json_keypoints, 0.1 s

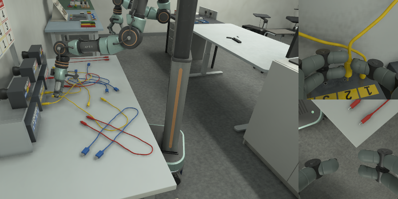R 351 -272 167, 9 1 -100, 96 -27 8, 24, tips 0 -21 130, 12 20 130, -12 20 131. L 480 395 35, 16 32 -93, -37 90 24, 3, tips 0 11 130, 12 -8 130, -12 -10 131. Base. Camera -40 1199 580, 7 -84 -53, -99 -12 5
{"right": {"points": [340.4, -272.8, 286.5, 329.6, -266.1, 165.1, 371.8, -277.8, 168.7], "thumb": [0.0, -20.8, 129.6], "index": [11.5, 20.2, 130.4], "middle": [-11.5, 20.2, 130.6]}, "left": {"points": [460.1, 356.7, 147.2, 475.4, 405.5, 38.1, 484.2, 384.5, 32.4], "thumb": [0.0, 11.4, 130.3], "index": [11.5, -7.9, 130.3], "middle": [-11.5, -10.4, 131.2]}, "base": [0.0, 0.0, 0.000]}

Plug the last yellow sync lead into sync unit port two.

{"right": {"points": [340.1, -272.5, 286.6, 329.3, -265.9, 165.3, 371.5, -277.5, 168.9], "thumb": [0.0, -21.2, 129.5], "index": [11.5, 20.0, 130.2], "middle": [-11.5, 21.0, 130.8]}, "left": {"points": [475.5, 362.1, 134.6, 491.2, 409.3, 25.0, 498.8, 391.4, 20.2], "thumb": [0.0, -7.0, 116.5], "index": [11.5, 5.3, 121.9], "middle": [-11.5, 7.5, 120.2]}, "base": [-0.1, 0.1, 0.000]}
